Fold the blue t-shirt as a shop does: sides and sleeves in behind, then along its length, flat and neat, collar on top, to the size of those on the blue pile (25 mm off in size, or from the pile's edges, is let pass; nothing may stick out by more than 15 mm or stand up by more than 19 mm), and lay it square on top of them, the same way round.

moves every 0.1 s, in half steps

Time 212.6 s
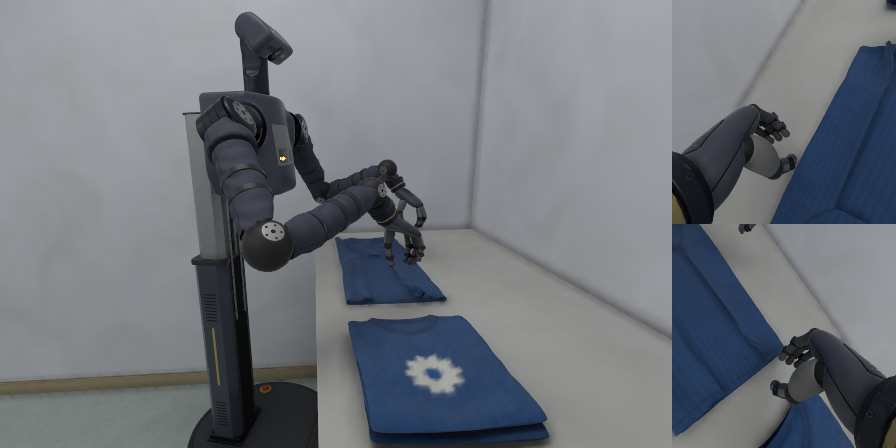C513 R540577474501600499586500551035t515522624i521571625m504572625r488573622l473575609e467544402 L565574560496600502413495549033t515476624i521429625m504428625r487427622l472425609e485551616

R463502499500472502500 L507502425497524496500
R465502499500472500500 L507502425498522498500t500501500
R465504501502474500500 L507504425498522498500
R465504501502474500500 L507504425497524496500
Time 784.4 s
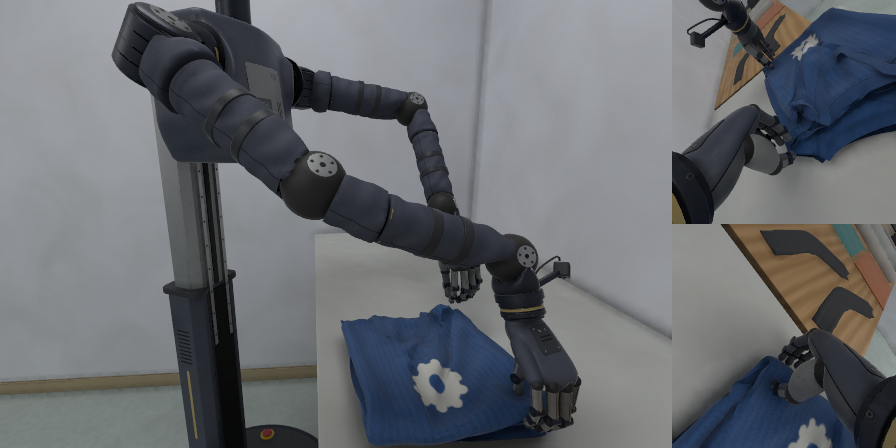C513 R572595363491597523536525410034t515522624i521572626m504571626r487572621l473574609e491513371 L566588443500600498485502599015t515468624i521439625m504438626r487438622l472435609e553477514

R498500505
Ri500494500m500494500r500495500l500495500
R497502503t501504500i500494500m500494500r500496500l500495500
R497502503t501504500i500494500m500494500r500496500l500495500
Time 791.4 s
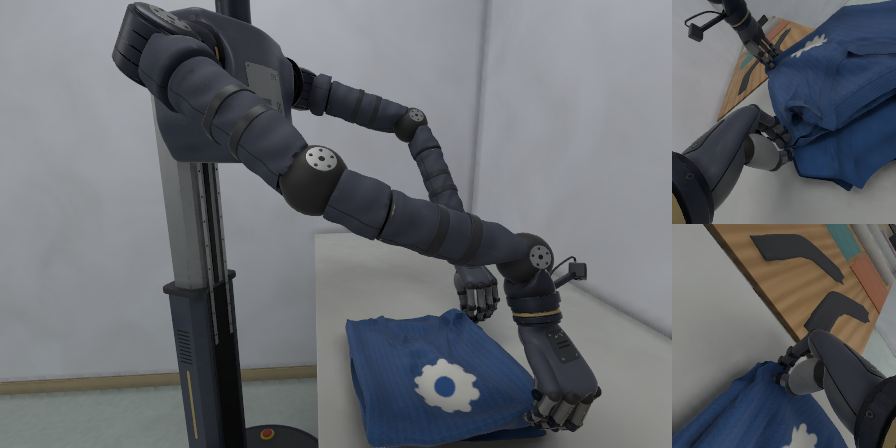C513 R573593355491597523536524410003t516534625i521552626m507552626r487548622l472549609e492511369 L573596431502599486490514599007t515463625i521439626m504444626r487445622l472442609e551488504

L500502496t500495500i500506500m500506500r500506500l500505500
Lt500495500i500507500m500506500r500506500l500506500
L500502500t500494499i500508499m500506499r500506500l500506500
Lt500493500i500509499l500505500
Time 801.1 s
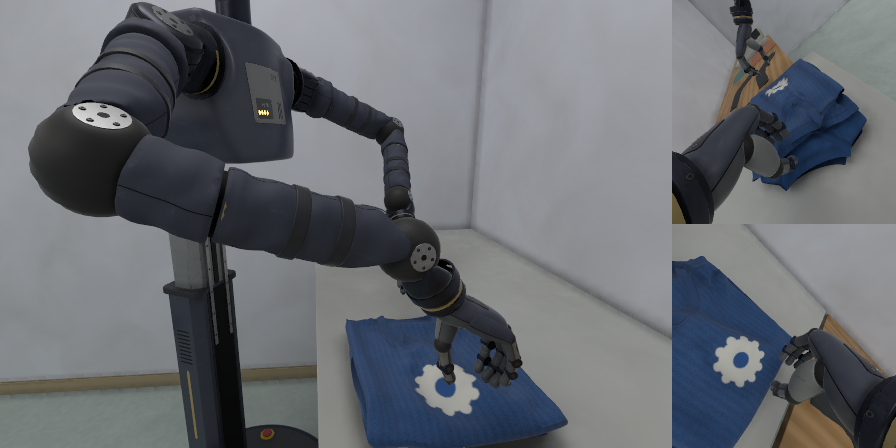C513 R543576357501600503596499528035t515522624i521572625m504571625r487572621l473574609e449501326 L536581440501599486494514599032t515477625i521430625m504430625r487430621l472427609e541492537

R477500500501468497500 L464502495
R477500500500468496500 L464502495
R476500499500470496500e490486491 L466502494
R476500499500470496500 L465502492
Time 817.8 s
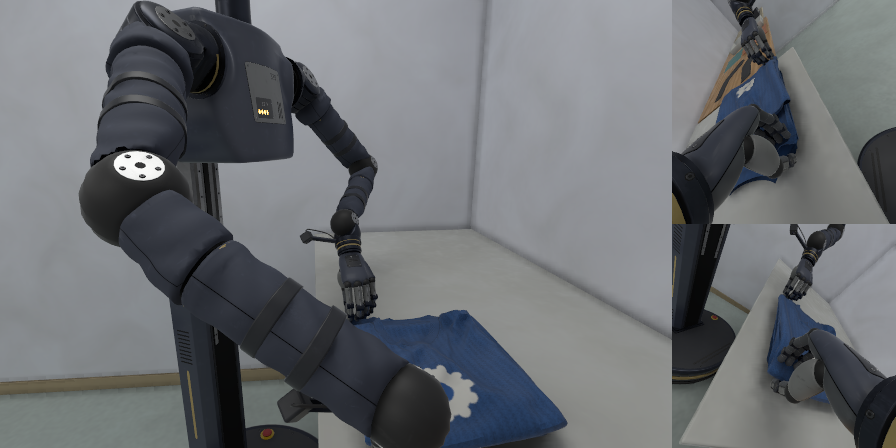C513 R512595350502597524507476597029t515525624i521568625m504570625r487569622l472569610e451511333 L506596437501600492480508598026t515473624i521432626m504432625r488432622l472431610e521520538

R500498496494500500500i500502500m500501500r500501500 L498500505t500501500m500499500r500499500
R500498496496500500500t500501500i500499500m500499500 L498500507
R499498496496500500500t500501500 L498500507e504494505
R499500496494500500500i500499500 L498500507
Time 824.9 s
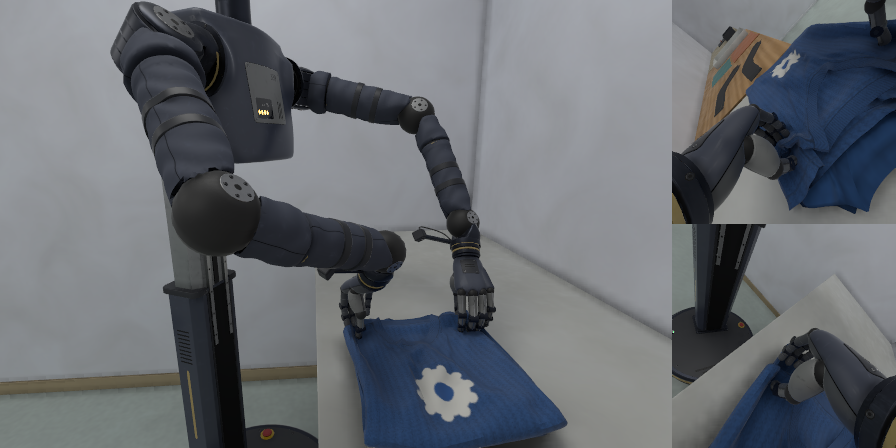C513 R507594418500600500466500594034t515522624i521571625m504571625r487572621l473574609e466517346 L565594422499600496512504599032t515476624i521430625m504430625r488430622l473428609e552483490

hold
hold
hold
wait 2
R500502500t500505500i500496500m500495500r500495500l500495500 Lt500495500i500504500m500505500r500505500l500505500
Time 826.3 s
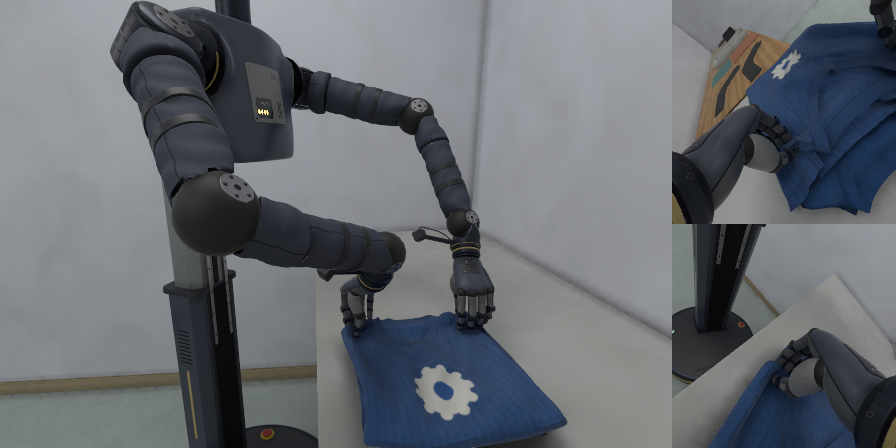C513 R507594417500600499466501594012t515531625i521560625m504557626r487559622l472561609e466517346 L565594422500600496512504599010t515466624i521440625m504442626r488443622l472441609e552483490

R501500497t500506500i500495500m500494500r500495500l500495500 L500502500t500495500i500504500m500506499r500506500l500505500
Rt500506500i500495500m500494500r500495500l500495500 Lt500495500i500505500m500506499r500506500l500505500
Rt500506500i500494500m500494500r500495500l500495500 Lt500495500i500505500m500506500r500506499l500505500
Rt500506499i500494499m500494499r500495500l500495500 Lt500494500i500505500m500505500r500505499l501505500
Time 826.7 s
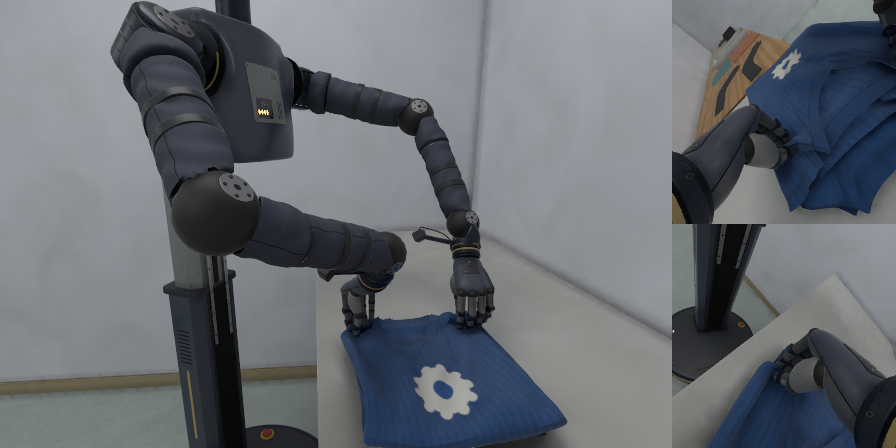C513 R507594417500600500466501594000t515537625i521554626m504550627r487552622l472554609e466517346 L565594422500600496511504599001t515462625i521445626m504448627r488451622l472448609e552484490

Rt500508499i500493499m500496499r500494500l500495500 Lt500493499i500506499m500506499
Ri500494499l501496500 Lt500493499i500507499
Rt500506498i500497499 Lt500496498i500507498m500503498l500501500
Rt501520493i499490496m500493496 Lt500494498i500504499m501504498
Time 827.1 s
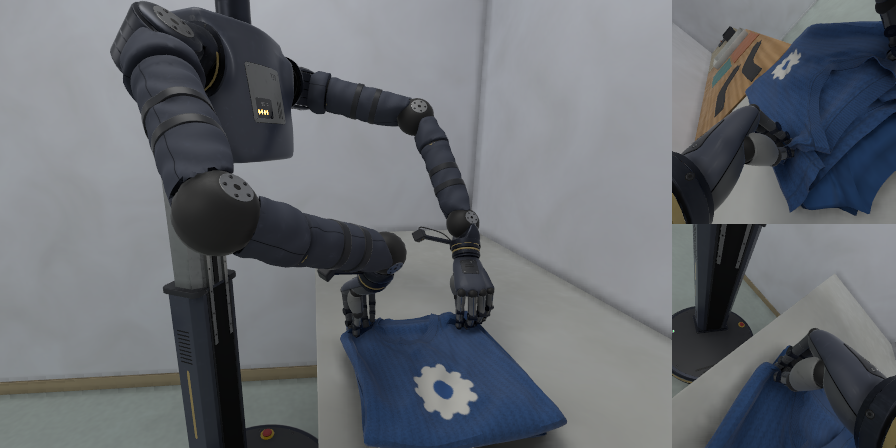C513 R507594417500600499466501594000t515537626i522552626m504550627r487547622l473549609e466517346 L565594422500600496511504599000t515463626i522447626m503449627r488453621l473451609e552484490

Rt503534485i498483493m501489494 Lt502479492i499510496m501508496
Rt505542477i497478489m502487492 Lt504465485i498517493m501511495
Lt505457477i497522489m501514493
Rt506540478
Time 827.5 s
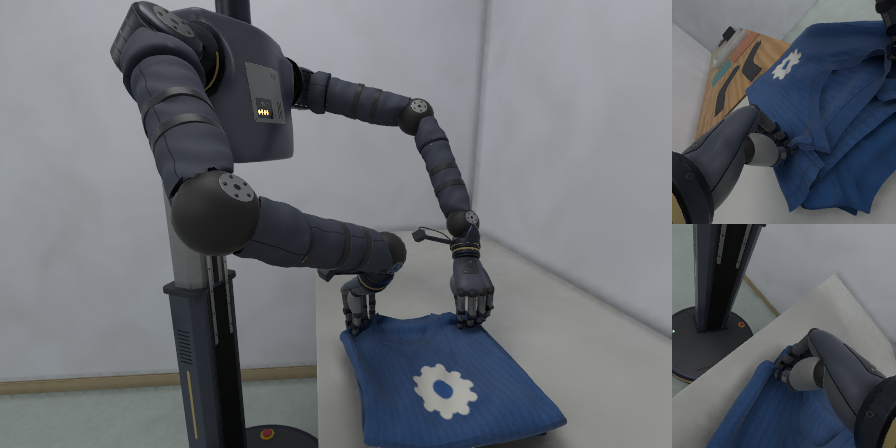C513 R507594417500600499466501594000t515541625i521552626m502548625r487547622l473549609e466517346 L565594422500600496511504599000t514461626i520447626m505450627r488453621l472451609e552484490

L501500502
R501496502m503489494 L501496504m500514492
R500492504 L500494504
R498490507 L500490506
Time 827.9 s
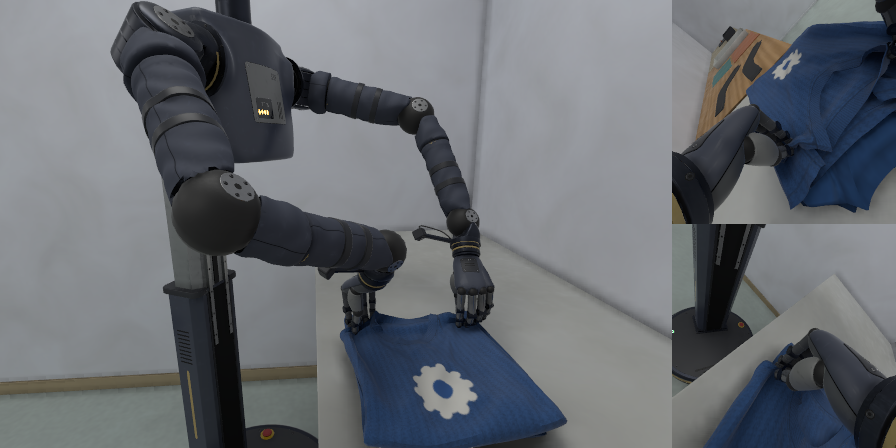C513 R507593418500600499466501594000t516541625i521553626m503547626r487547622l473549609e466517345 L565593422499600497511504599000t515460625i522447626m504450627r488453621l472451609e552483491

R499488509 L501488508
R500486511 L504486509
R502488510 L501488508
R500490506 L501490508
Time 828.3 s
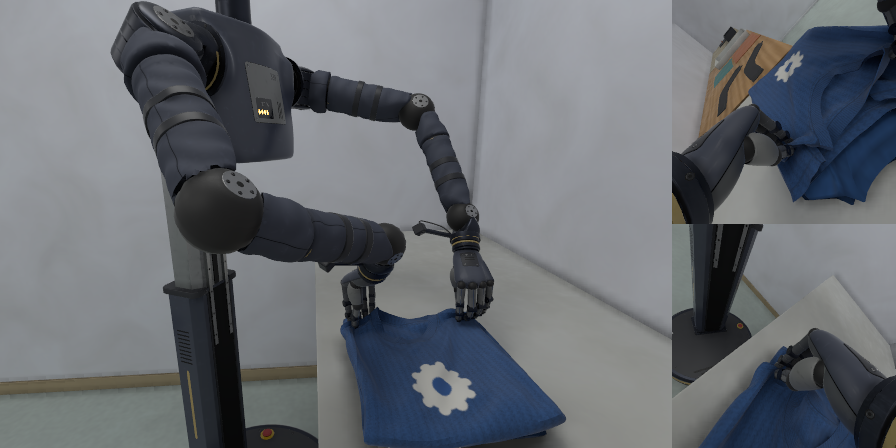C513 R508590420500600499466501594000t516541625i521553626m503547626r487547622l473549609e467517346 L566590424500600496511504599000t516460625i522447626m504451626r488453621l472451609e553480493

R500492504 L500492506
R501494502
R501498502
hold
hold
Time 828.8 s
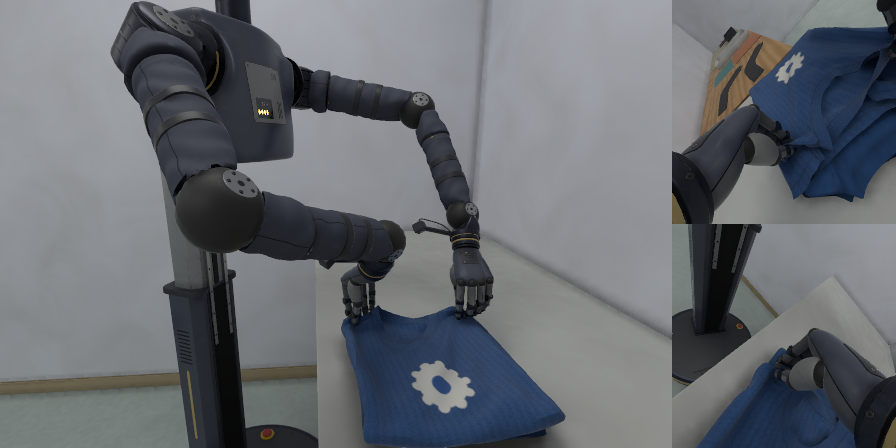C513 R508590420500600499466501594000t516541625i521553626m503547626r487547622l473549609e467516346 L566589425500600496511504599000t516460625i522446626m504451626r488453621l472451609e553479494

hold
L500498500t505460478
hold
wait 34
R501494502 L503494501
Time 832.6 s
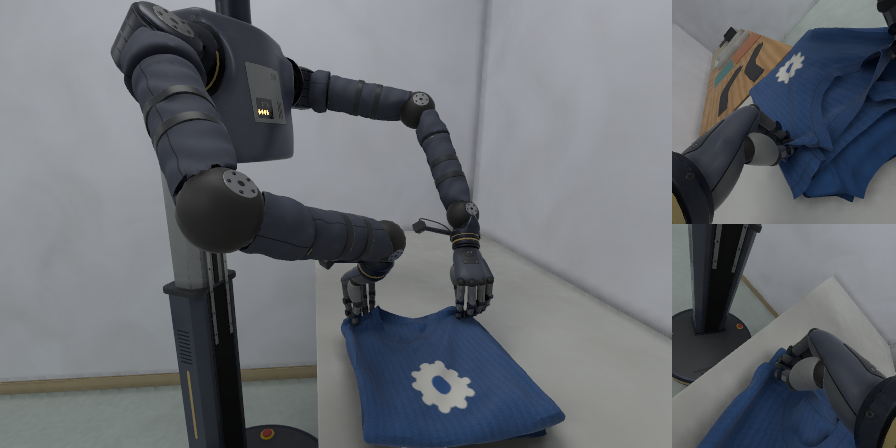C513 R508590420500600499466501594000t516541625i521553626m503547626r487547622l473549609e467516346 L566589425500600496511504599000t516459625i522446626m504451626r488453621l472451609e553479494

R501486504500502500500 L506488504
R502482506500504500500 L507484506
R501482508 L507482508
R500482511500502500500 L507482508
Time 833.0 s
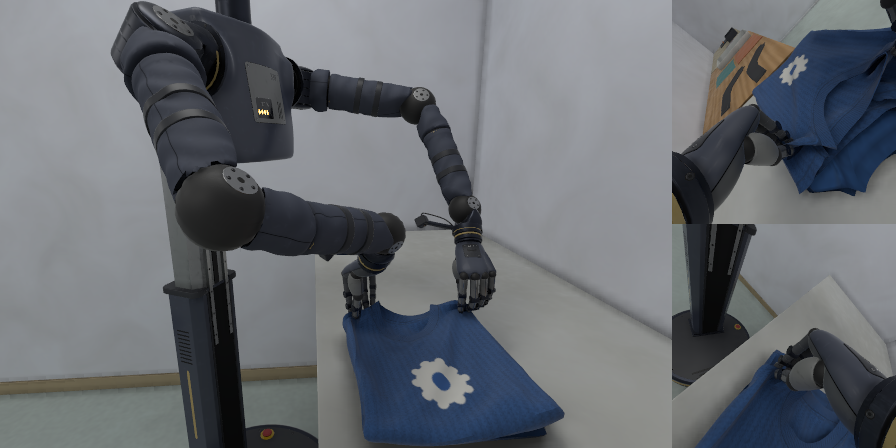C513 R508586421500600499468501595000t516541625i521553626m503547626r487547622l473549609e467516345 L568586426500600496511504599000t516459625i522446626m504451626r488453621l472451609e554476495

R501484513500504500500 L506484510
R501490515 L508488514e502492516
R502494516502504499500 L508492516e502500521
R501496519 L505496518
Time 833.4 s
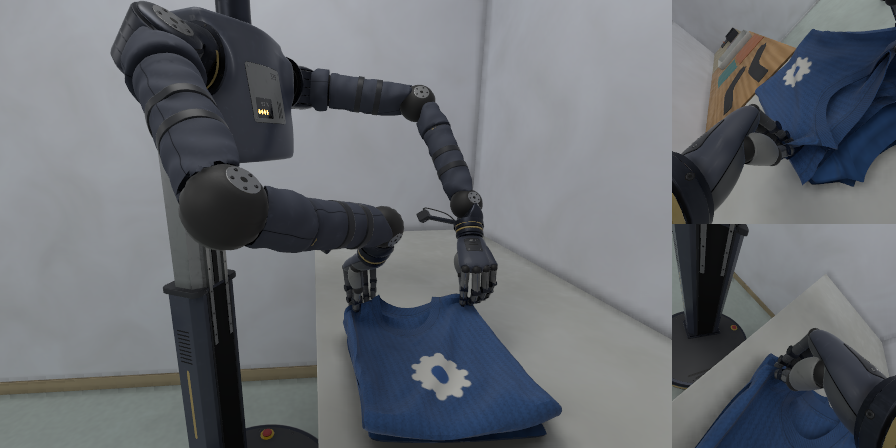C513 R508584425500600500471500596000t516541625i521553626m503547626r487547622l473549609e468515345 L569584429500600496511504599000t516459625i522446626m504451626r488453621l472451609e554475498

R500498522500504500500 L503498520
R500498522 L503498520
R499498520 L503498520
R500498517500502500500 L503498518
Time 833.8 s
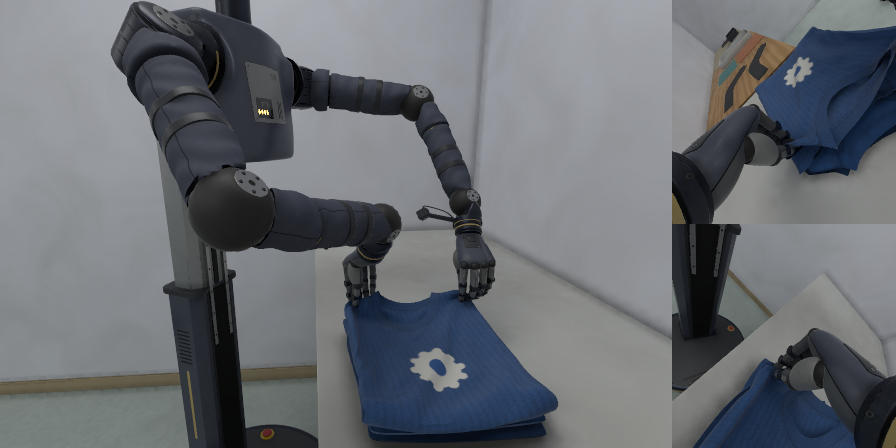C513 R508583429500600500472500596000t516541625i521553626m503547626r487547622l473549609e470517348 L570583433500600496511504599000t516459625i522446626m504451626r488453621l472451609e554474502

R499500515 L499498515
R499500509 L499500509
hold
R500500500
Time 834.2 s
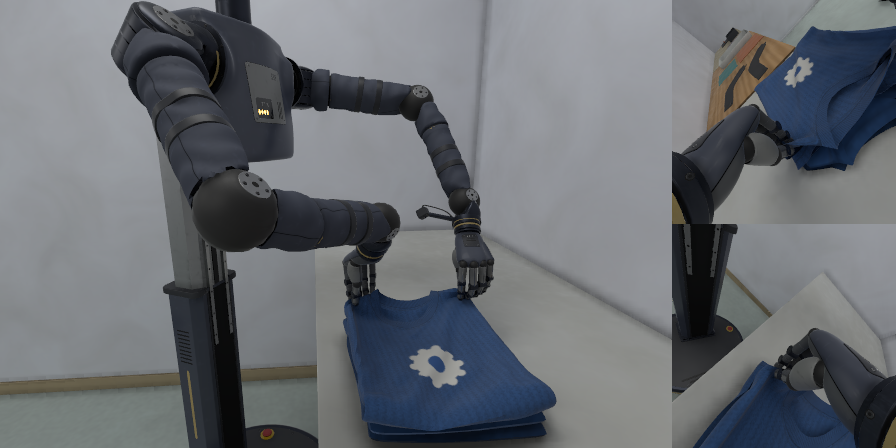C513 R508583431500600500473500596000t516541625i521553626m503547625r487547622l473549609e470517349 L570583435500600496511504599000t516459625i522446626m504451626r488453621l472451609e554474504

hold
hold
hold
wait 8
R500502504497500499500 L500502506498500501500
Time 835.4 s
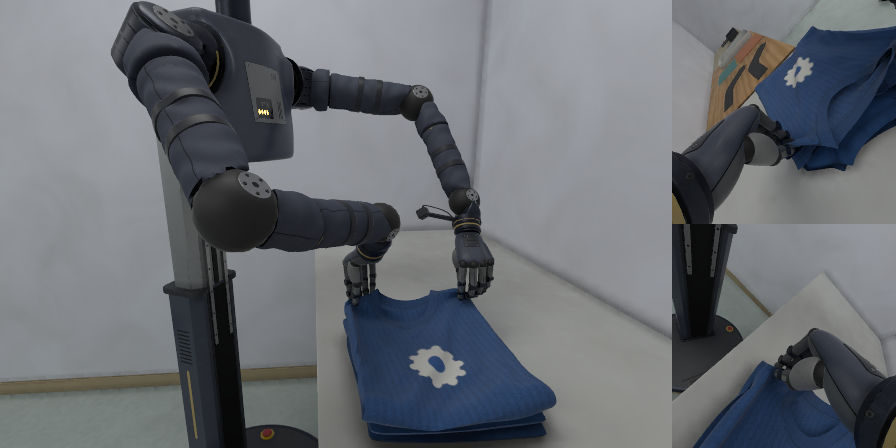C513 R508584431500600500473501596000t516541625i522553626m503547625r487547622l473549609e470517349 L570583435499600496512504599000t516459625i522446626m504451626r488453621l472451609e554474503

R499504509493500498500 L500504511496500501500
R499504513491500499500 L499506513496500500500
R498504516490500497500 L497508514494500500500
R498506516490500497500 L498510516492500501500
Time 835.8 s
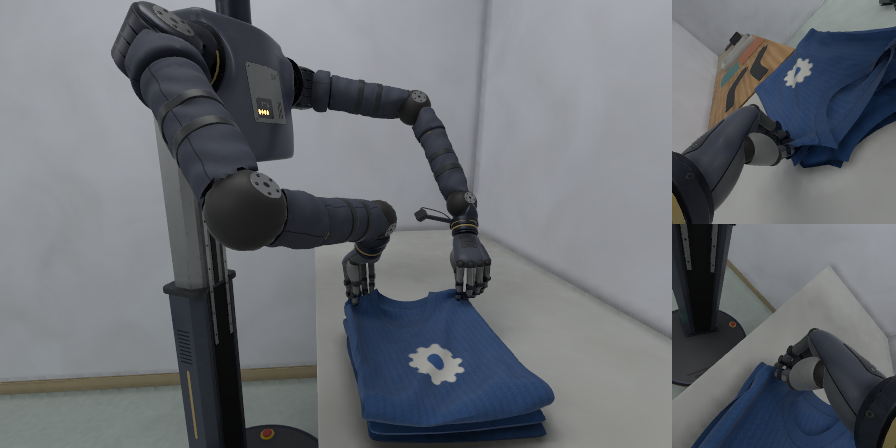C513 R508585433502600493473507596000t516542625i522553626m503547625r487547622l473549609e472518351 L570585438499600492511508599000t516459625i522446626m504451626r488453621l472451609e554476508

R498508516490500495500e518498514 L499510513492500501500
R498510511488500496500 L498510511492500501500
R500508511486500497500 L498512507492500501500
R499510509486500497500 L500512506492500501500
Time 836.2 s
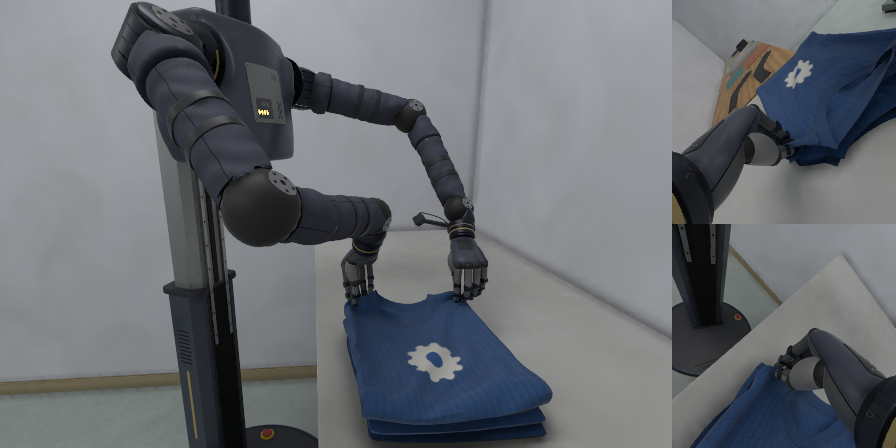C513 R508587435504599483473517595000t516542625i522553626m503547625r487547622l473549609e476517355 L569587439498599486511514598000t516459625i522446626m504451626r488453621l472451609e552482513

R498510507486500497500 L500510504490500502500
R500510504486500497500 L500510504489500500500
R500508506487500494500 L499512503491500499500
R500510504487500494500 L499512503492500501500
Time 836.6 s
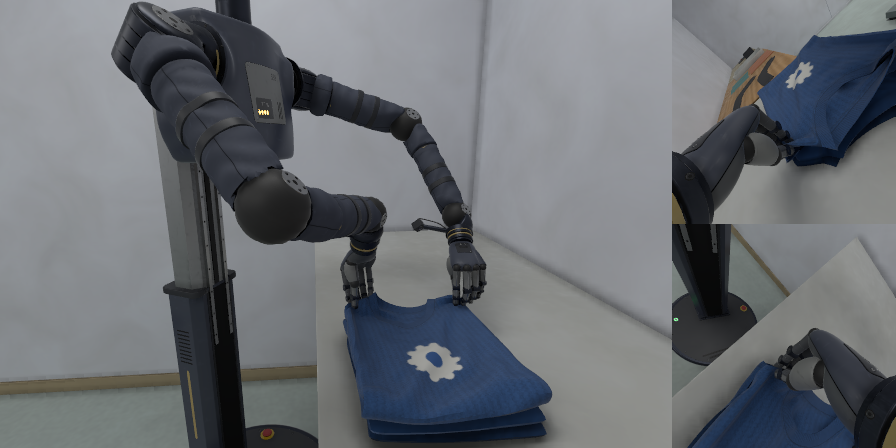C513 R508589436507596473474528593000t516542625i522553626m503547625r487547622l473549609e479518359 L569590440498598479512521597000t516459625i522446626m504451626r488453621l472451609e550487516

R499510503488500496500 L499512503492498501500
R501512502490500497500 L498514501
R499516503493500498500 L497516499498500501500
R498518501 L499516498
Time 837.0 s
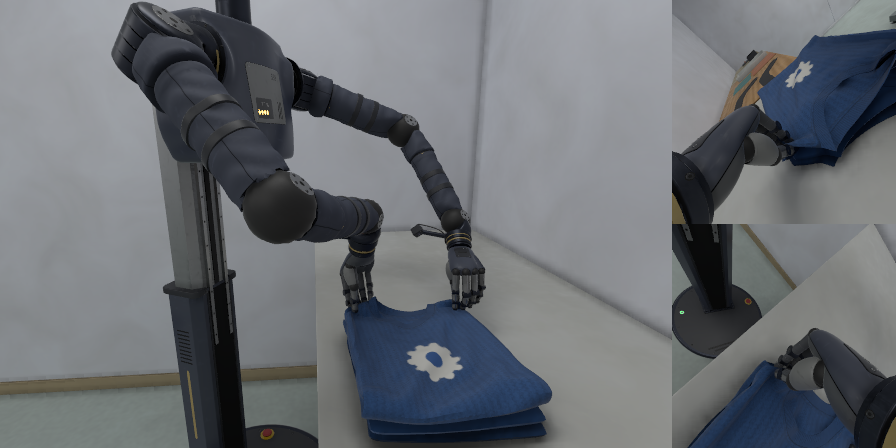C513 R508592437509594467475534591000t516542625i522553626m503547625r487547622l473549609e481519362 L569593440497597476511524596000t516459625i522446626m504451626r488453621l472451609e549492517

R499520496 L499514496
hold
R499504498 L499502498
hold
hold
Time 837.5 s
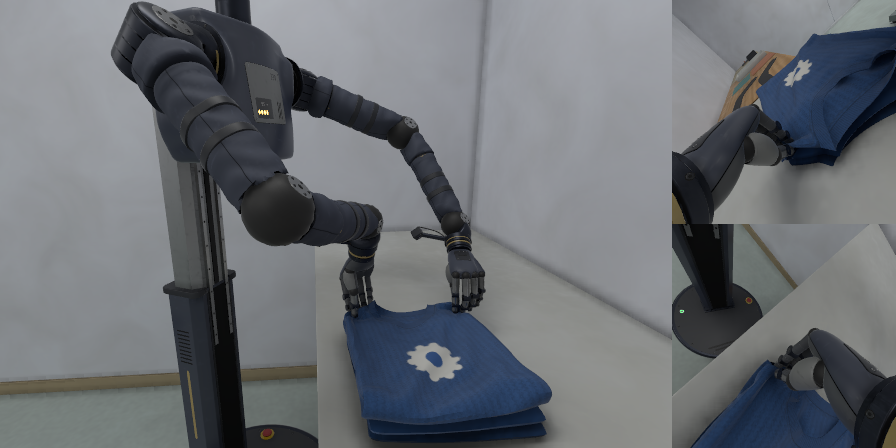C513 R508594436509594467475534591000t516542625i522553626m503547625r487547622l473549609e480520362 L569594439497597476511524596000t516459625i522446626m504451626r488453621l472451609e548493516

hold
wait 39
R501500502503500501500t504536480i497477489m502490494 L499502503502500499500t505461479i497522489m502512493r500499500l500499500
R500500504507500502500t502523488i498487494m501499497r500506501l498506501 L500500504504500499500t503474488i498513494m501503496r499493501l499494501
R500500504510500503500t500499497i499504498m500515501r499518502l498515501 L501500504504500500500t501499497i499496499m500490499r499486501l498485501
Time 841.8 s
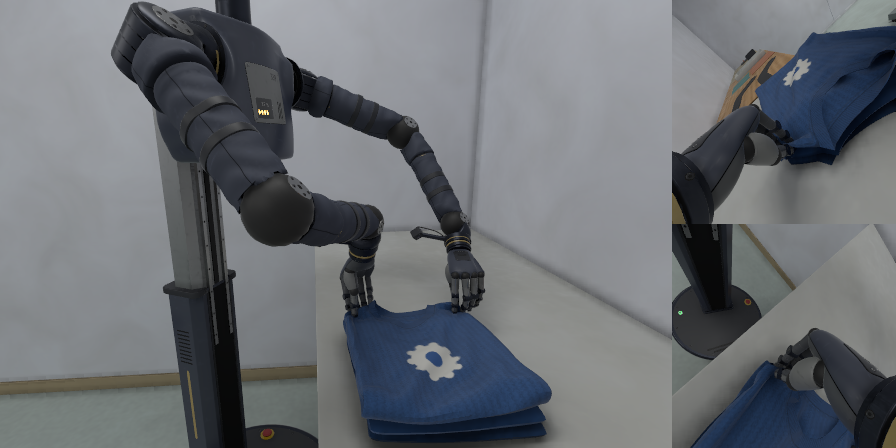C513 R508594436508595469474532591000t516542624i522554626m504548626r487548622l472550609e480520362 L569594440498597478511522597000t515458625i522445627m502451625r487451621l472449610e548493516

R500498504511500502500t499483500i499513500m500518501r500518500l499522500 L501500504504500500500t500517500i499488499m502481500r499482502l499481500
R498498507511500502500t500480501i500517500m501514500r501512499l501515499 L500500504506500500500t499520500i499486499m501482500r501489500l500487500
R498500507510500503500i500513500m501511499r501508499 L500500504506500500500t499517500i500488499m502486500r501492499l501493499
R498500505510500505500t500494500i500504499m500506499l501503500 L500500504506500500500t500506500i500495500m501495500r501494499l501496499
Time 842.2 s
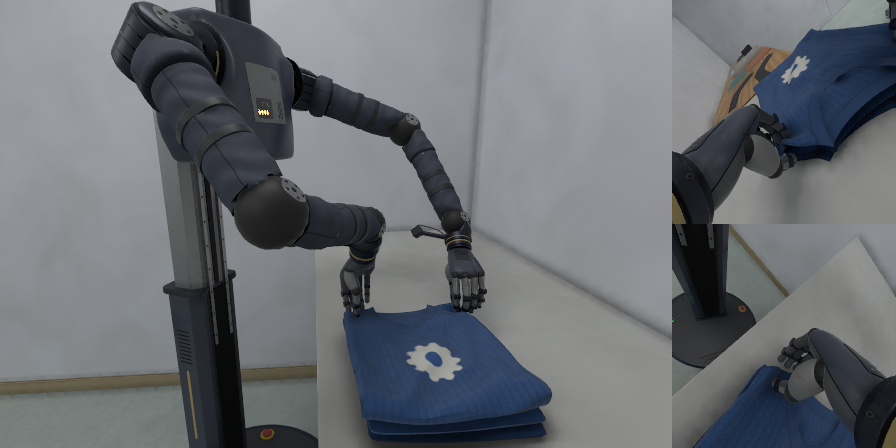C513 R508594438507597477474524593029t515525624i521570626m504566625r488567622l472570609e478520361 L569594441498598482511518598029t515475624i521431625m504431625r488435622l471431610e549491515

R500500504510500505500t500499500m500503500 L500498506i500499500m500500501l501497499
R500500504510500503500t500501500i500499500 L501498504504500499500r500498500
R498500507510500503500 L500500506506500500500t500499500i500501500
R498500507510500503500 L500500504506500500500
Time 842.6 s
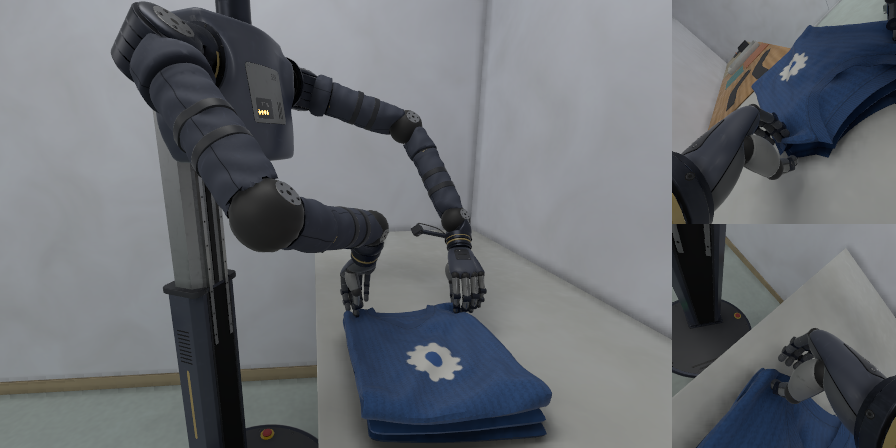C513 R508594440504599484473516595031t515524624i521570625m504570625r488570622l472572610e476521360 L569594442498599485511515598031t515476624i521430625m504430626r488430622l472428609e550489514

R498500505511500502500 L501500504506500498500
R498500505511500502500 L500500506506500500500
R500500504510500503500 L500500504504500500500
L501500502m500500499
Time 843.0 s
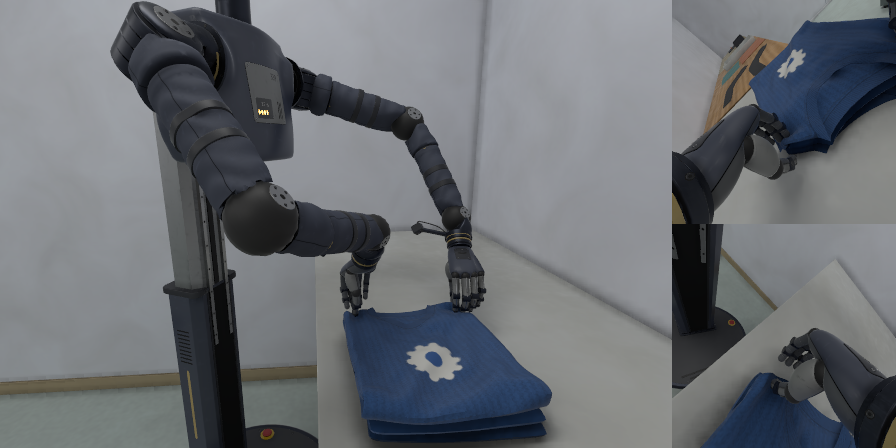C513 R507594441503600492473509596030t515524624i521569625m504569625r488570622l472572610e475522359 L570594443498599489511511599031t515476624i521431625m504430626r488430622l472428609e551487513

hold
hold
hold
R499486503t500504500i500495500m500495500r500494500l500495500
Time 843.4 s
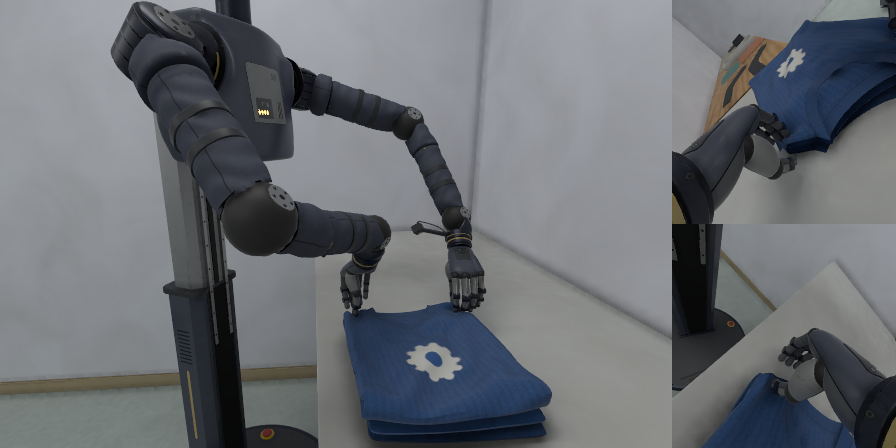C513 R507594441502600493473508596030t515524624i521569625m504569625r488570622l472572610e475522359 L570594444498599489511511599031t515476624i521431625m504430625r488430622l472428609e551487513

R499472503
R501464502t500504500i500495500m500495500r500494499l500495500
R501464502t499504500i500497500m500497500l500496500
R499470498502502499500t500502500m500499500r500496500l500494500
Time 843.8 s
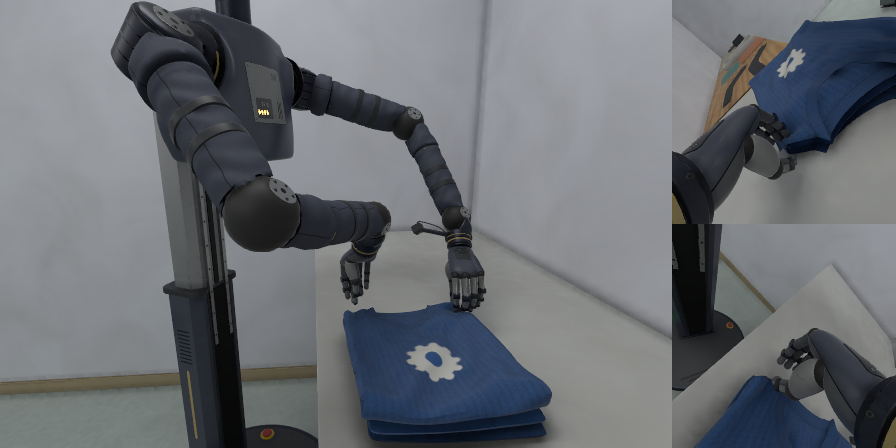C513 R507586442502600493473507596019t515530624i521563625m504563625r488563621l472565610e476520357 L570594444498599489511511599031t515476624i521431625m504430625r488430622l472428609e551487513

R498476494504504499500t501513497i500493498m500496499r500498500l500496500
R495480482504506499500t500503499i500498499m500499499r500501500l500501499
R495482470503506497500t501510497i500494499m500496499
R495484455505506496500t499495502i500503502m500501501
